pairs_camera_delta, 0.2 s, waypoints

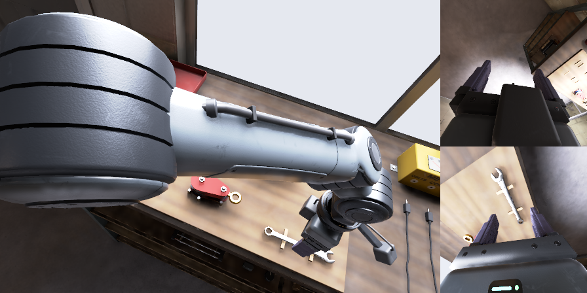R 185 185 523, -8 57 81, -59 63 -50, 68. L -676 -347 517, -9 57 82, 99 1 10, 94. Camera 632, 9 -57 -82

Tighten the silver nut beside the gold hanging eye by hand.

R: position x=-27 y=-14 z=-13 rotation rx=-0.9 ry=+4.5 rz=+7.2 grip=+20 | L: position x=+1 y=+0 z=+0 rotation rx=+0.0 ry=-0.2 rz=-0.3
